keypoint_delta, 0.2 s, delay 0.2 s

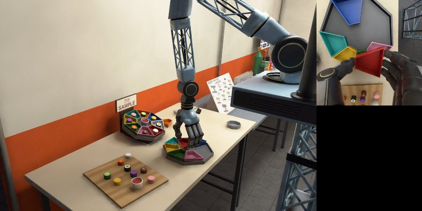R 148 614 1164, 2 100 -2, 63 -3 -78, 70, tips 0 -49 176, 30 44 178, 0 44 178, -30 45 178. Camera 717, 0 34 94, 100 -1 0

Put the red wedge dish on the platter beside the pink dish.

R574508513501499480503499524t500511498i500493499m500493499r500493499
